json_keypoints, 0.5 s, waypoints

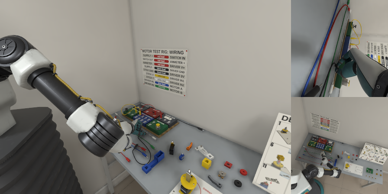R 258 -537 19, 16 -74 -66, 98 22 0, 0, tips 15 36 124, 16 56 126, 7 45 63, -10 42 56, -22 42 51. Base. Camera -459 -511 580, 91 -7 -41, -11 -99 -7
{"arm": {"points": [238.6, -448.8, 98.4, 248.4, -539.2, 19.4, 268.0, -534.8, 19.4], "thumb": [14.8, 35.8, 124.4], "index": [16.3, 56.3, 125.9], "middle": [6.6, 45.1, 63.1], "ring": [-10.4, 42.1, 56.2], "little": [-21.9, 41.6, 51.0]}, "base": [0.0, 0.0, 0.000]}

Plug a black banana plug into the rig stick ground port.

{"arm": {"points": [278.2, -437.5, 95.2, 256.0, -525.8, 16.4, 275.8, -528.4, 16.3], "thumb": [16.1, 45.1, 121.7], "index": [17.8, 47.1, 122.3], "middle": [6.6, 45.1, 63.0], "ring": [-10.6, 42.3, 56.1], "little": [-21.2, 40.8, 51.5]}, "base": [0.1, 0.0, 0.000]}
